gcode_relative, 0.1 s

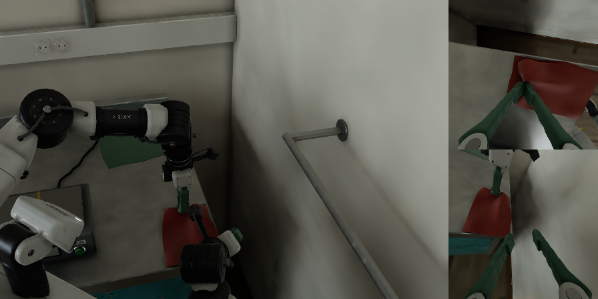R 602 -77 997, 77 23 -60, 60 -59 54, 44. L 723 125 919, 7 1 -100, -71 -70 -6, 2. Camera -129 -471 1878, 70 39 -59, 49 -87 2

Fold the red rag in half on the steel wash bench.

T1 G91 G1 X0.0 Y-0.3 Z0.0
T2 G91 G1 X1.3 Y0.4 Z6.4 A0.5 B-0.6 C-0.1 S3.3
